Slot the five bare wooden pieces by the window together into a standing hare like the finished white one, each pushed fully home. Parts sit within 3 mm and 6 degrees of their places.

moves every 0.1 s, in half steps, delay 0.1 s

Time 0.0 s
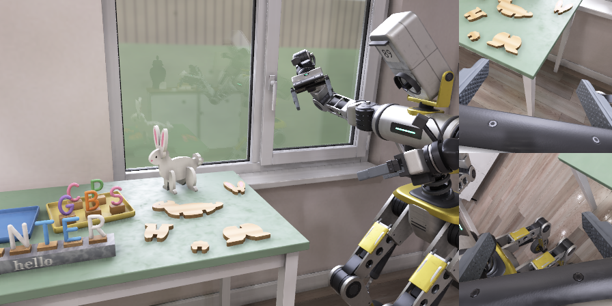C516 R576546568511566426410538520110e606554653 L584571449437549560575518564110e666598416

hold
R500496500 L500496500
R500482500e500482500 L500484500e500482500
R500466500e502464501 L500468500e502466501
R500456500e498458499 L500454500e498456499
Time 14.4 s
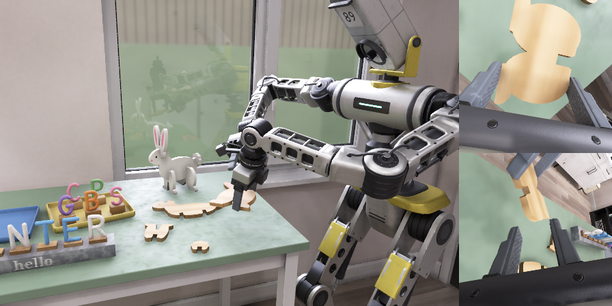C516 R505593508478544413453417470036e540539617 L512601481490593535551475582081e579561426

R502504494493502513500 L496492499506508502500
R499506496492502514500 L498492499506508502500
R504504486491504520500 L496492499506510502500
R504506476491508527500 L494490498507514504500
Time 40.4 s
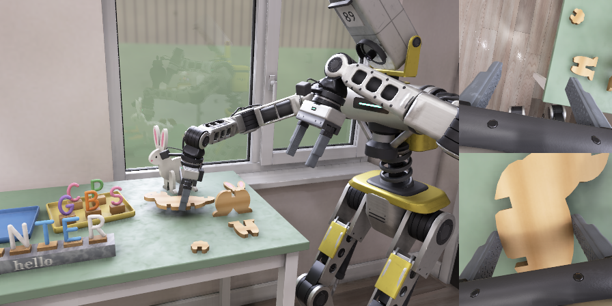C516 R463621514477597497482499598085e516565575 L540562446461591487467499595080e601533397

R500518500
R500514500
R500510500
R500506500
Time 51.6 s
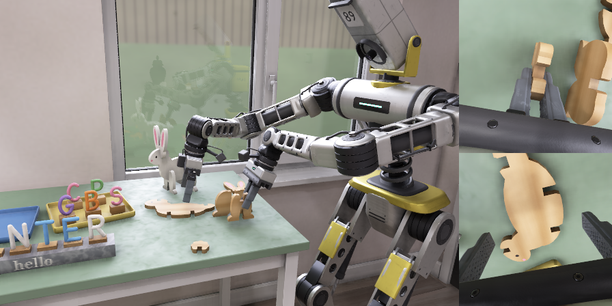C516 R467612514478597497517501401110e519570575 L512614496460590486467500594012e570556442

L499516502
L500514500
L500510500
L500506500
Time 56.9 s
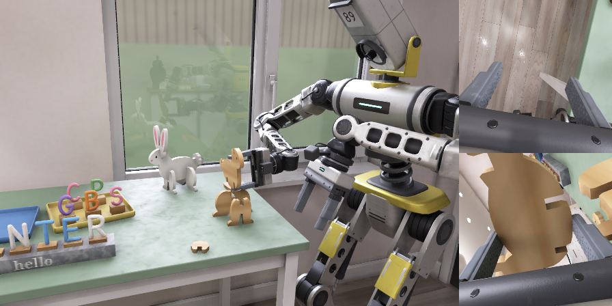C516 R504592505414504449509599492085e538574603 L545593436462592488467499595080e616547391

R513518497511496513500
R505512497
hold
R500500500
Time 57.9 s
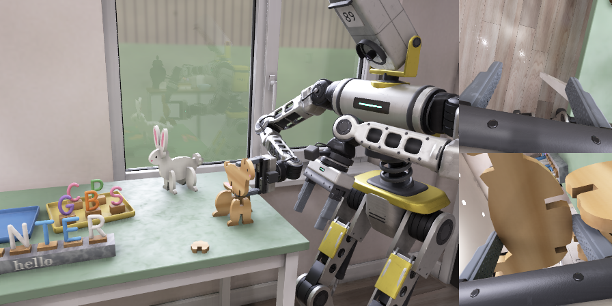C516 R507596504415500447501600500085e539576602 L545593436462592488467499595080e616547391

R501512498
R502512501
R500512500
R500510500
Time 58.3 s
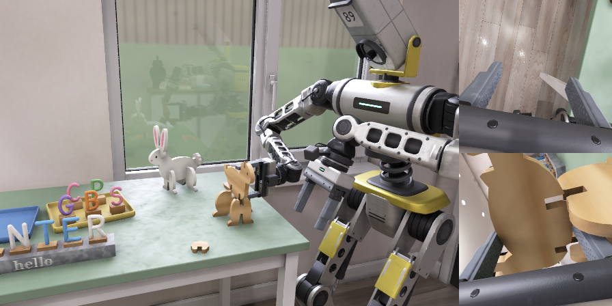C516 R507599504415500447501600500085e539577601 L545593436462592488467499595080e616547391

R500510500
R500512500
R500512500
R500510500
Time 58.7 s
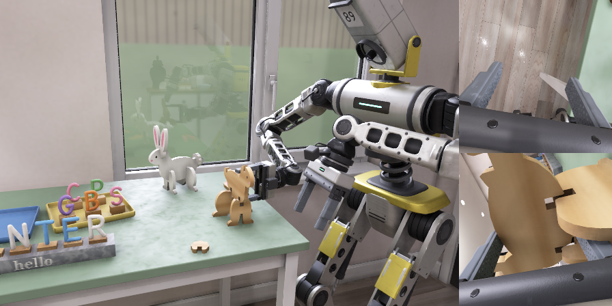C516 R507601504415500447501600500085e540578601 L545593436462592488467499595080e616547391

R500510500
R500510500
R500510500
R500510500
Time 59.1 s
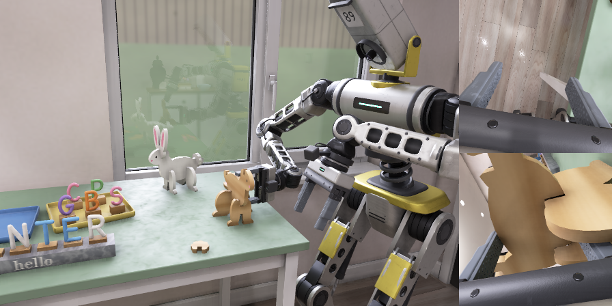C516 R507604504415501447501600500085e540579601 L545593436462592488467499595080e616547391

R500510500
R500510500
R500512500
R501512498
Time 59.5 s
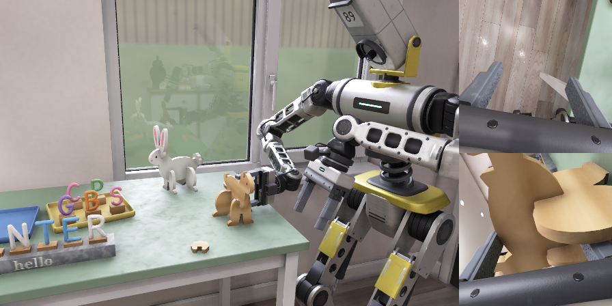C516 R507606504415500447501600500085e541580600 L545593436462592488467499595080e616547391

R501510498
R500510500
R500508500
hold
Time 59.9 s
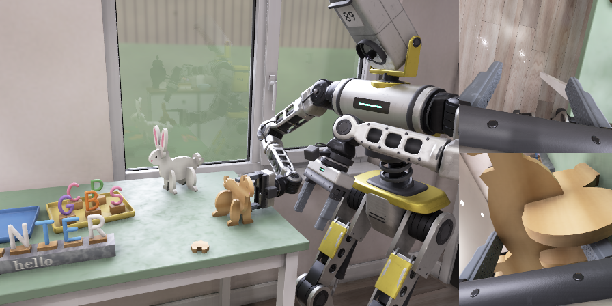C516 R507608504415500447500600499085e541581599 L545593436462592488467499595080e616547391

hold
hold
R500500500500500500500
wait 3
R500500500500500500514
hold
hold
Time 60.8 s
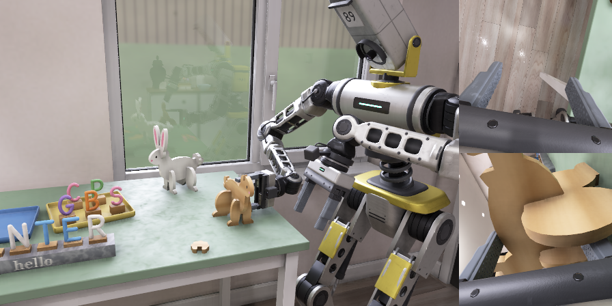C516 R507608504415500447500600499097e541582599 L545593436462592488467499595080e616547391

hold
R505500503
R521500514
R539500525
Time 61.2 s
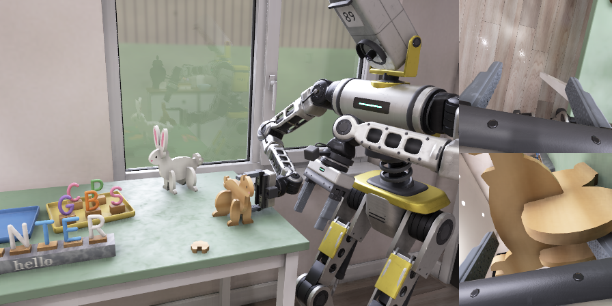C516 R508608505415500447500600499099e542582599 L545593435462592488467499595080e616547391

R552500532
R558500538
R564500542
R554500545497500495500
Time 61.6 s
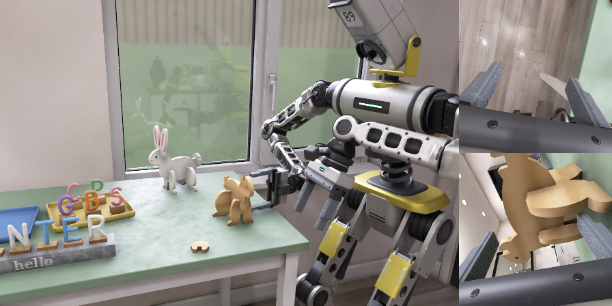C516 R520608512415500447500600499099e545580604 L545593436462592488467499595080e616547391

R526498552494500484500
R492498556492496469500
R463500554489488454500
R449502553491480442485
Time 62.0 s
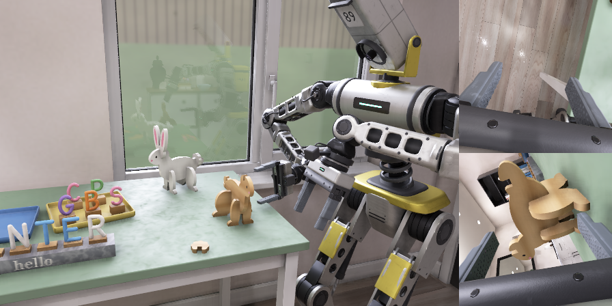C516 R523608524418512444518598494099e546570612 L545593436462592488467499595080e616547391

R450508547495476434500
R463508540499478442500
R481504524500488467500
Re514486508
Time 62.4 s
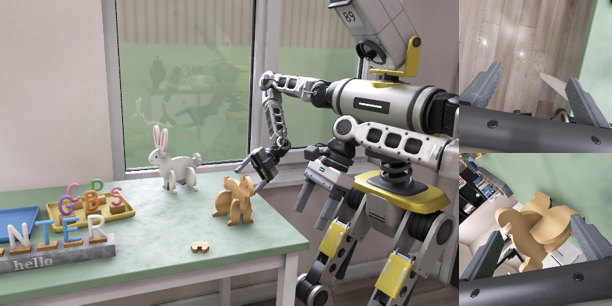C516 R513609534439541432558581498084e543535619 L545593435462592488467499595080e616547391

hold
hold
Re507504506
hold
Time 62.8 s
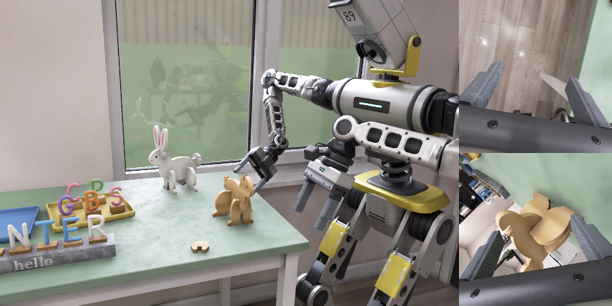C516 R513609534441542432560580498084e545533620 L545593435462592488467499595080e616546391

R497500503502498494485
R491508520508492471500
R485510535511484449500
R486510546520484441500
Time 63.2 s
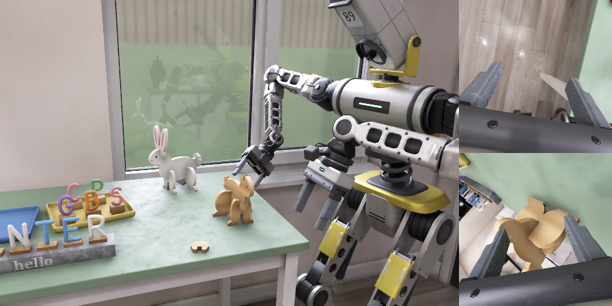C516 R512610536451553431571570503069e548529621 L545593436462592488467499595080e616547391

R488512555528488441500
R493506556534492443500e505480497
R496498563541496445500e487480488
R499496566548500453500
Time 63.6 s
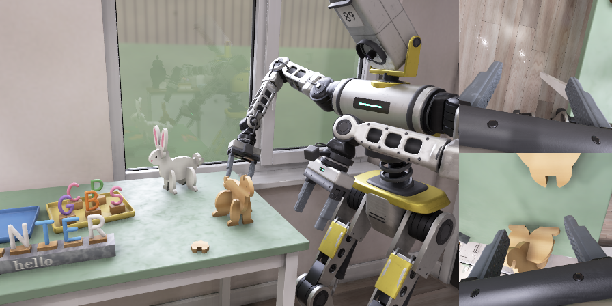C516 R510612548486581443593530521069e553521622 L545593436462592488467499595080e616547391

R499492558545502464500
R499498541535502478500
R502512517519502491500
R503516503507502496500
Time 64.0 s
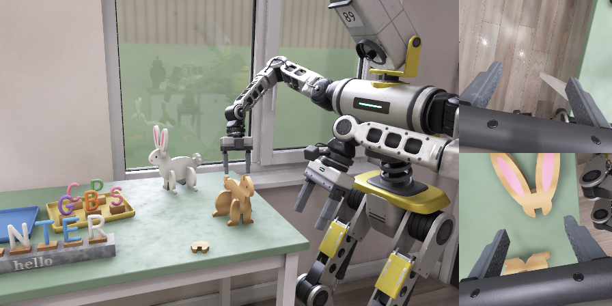C516 R509611559506595469597502524069e549520620 L545593436462592488467499595080e616547391

R502508499502500499500
hold
hold
hold
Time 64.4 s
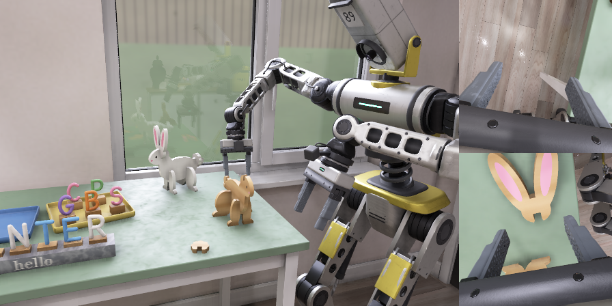C516 R509612559507596471597500523069e548522620 L545593436462592488467499595080e616547391

R504524493
R506548485
R507558481
R507554483502502501500
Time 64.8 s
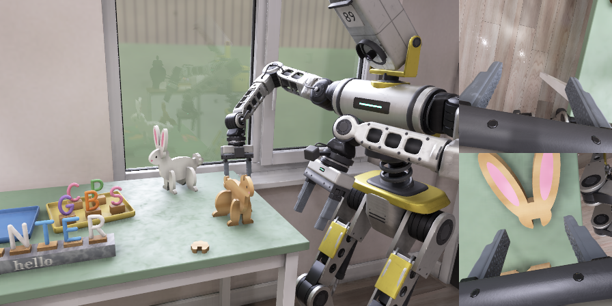C516 R510619557507595471597500524069e545526620 L545593436462592488467499595080e616547391

R503540488
R502522494500500500500
R501510498
hold
